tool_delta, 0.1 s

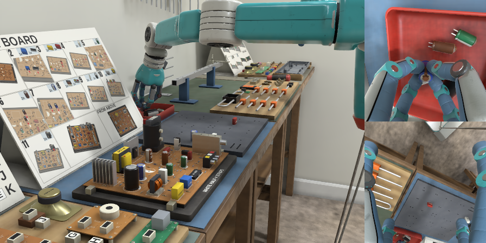R 347 86 1098, 0 100 0, -64 0 -77, 126, tips 0 -73 123, 72 0 123, 0 72 123, -72 0 123. L -115 279 1185, -25 95 20, 88 14 45, 10, tips 0 12 123, 11 0 123, 0 -12 123, -12 0 122. Base. Camera 296, 0 27 96, 100 0 0

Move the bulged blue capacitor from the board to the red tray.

R500500500500500500500 L498501504500500500490t500488494i482500489m499519489r518500489 B500500500
